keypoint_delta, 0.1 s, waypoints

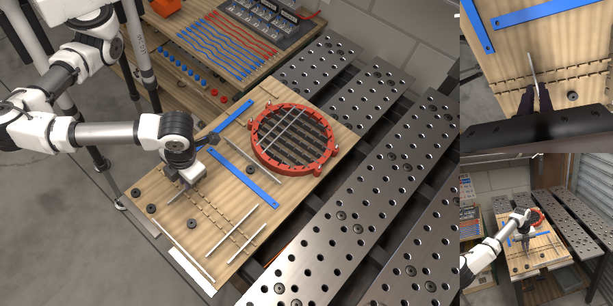R -100 799 398, 0 100 0, 72 0 -70, 11. Base. Camera 859, 1 85 52, 100 -1 0

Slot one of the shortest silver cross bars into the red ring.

R499506500500500500500500500
